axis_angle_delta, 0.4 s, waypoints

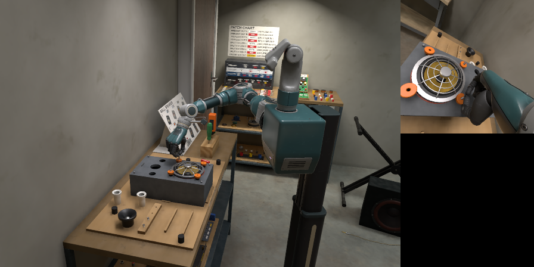R 441 -287 159, 0 0 -100, 62 79 0, 0, tips 17 35 106, 19 54 107, 7 43 71, -10 40 63, -22 39 57. Base. Camera 469 1100 836, -9 -92 -37, -100 8 2

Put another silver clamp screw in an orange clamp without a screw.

position: 0.0 0.0 -0.8; rotation: 0.14 -0.59 -0.80 0.3; thumb: 0.0 0.1 -0.1; index: 0.0 -0.1 -0.1; middle: 0.0 0.0 0.0; ring: 0.0 0.0 0.0; little: 0.1 0.0 0.1
base: 0.0 0.0 0.0
